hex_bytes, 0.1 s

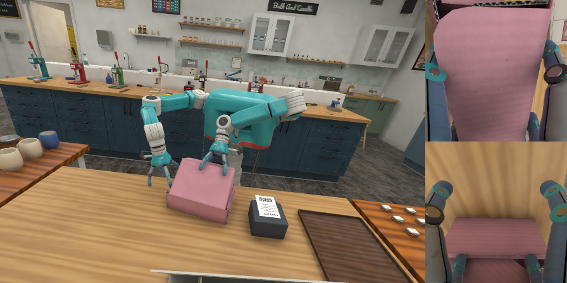R -158 507 693, 22 97 -6, 85 -16 51, 125, tips 0 -69 124, 70 0 123, 0 69 123, -69 0 124. L 51 446 684, -16 81 -57, 52 -42 -74, 126, tips 0 68 125, 71 0 124, 0 -71 124, -69 0 124. Base. Camera 1387, 4 41 91, 100 -9 0

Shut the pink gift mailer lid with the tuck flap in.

80080080080080080004B80080080080080080080080C7FD8008008007FA80780F7FB7F38070188008187F880E8007F9800800800800800800800800800
